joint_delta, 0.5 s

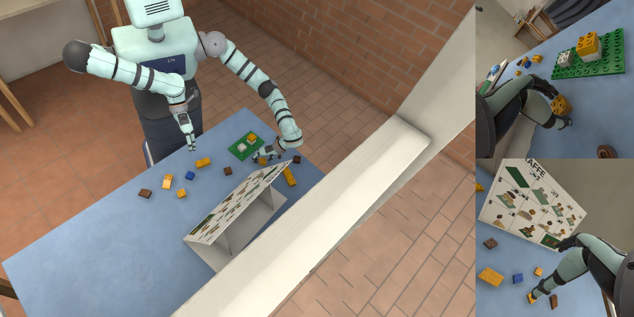R joints 142 41 -110 113 -116 71 -97, 484 3 246, 0 0 -100, 100 0 0, 81, tips 13 -10 103, 18 89 104, 3 89 105. L joints 51 49 -23 64 134 -121 -52, 536 315 22, 0 0 -100, 29 96 0, 48, tips 13 -8 105, 18 -69 105, 4 -70 105. Torso joints 180. Camera 1169 -124 1156, -50 24 -83, 36 93 6

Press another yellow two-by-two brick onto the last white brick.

L499499500499498501498487t500493500i500507500m500507500
